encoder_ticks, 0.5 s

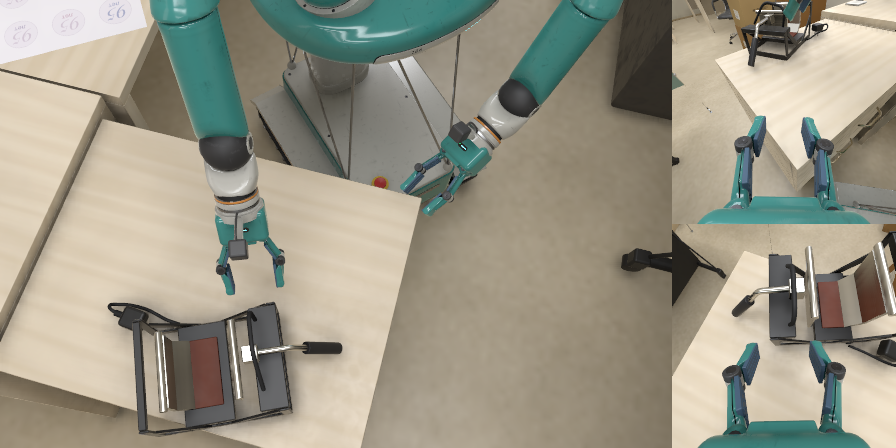R joints 43 27 117 -15 -12 166, 471 -518 130, 58 -22 -78, -35 -94 0, 64. L joints -19 72 104 120 44 -9, 461 -200 75, 17 -89 -41, -98 -13 -13, 46. Torso joints 532. Camera 759 -539 1079, -30 18 -94, 50 87 0
2542,2350,3380,1877,1907,3940,64,1834,2872,3235,3410,2551,1945,46,532

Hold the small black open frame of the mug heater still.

2536,2452,3290,1909,1896,3912,64,1834,2872,3235,3410,2551,1944,46,532
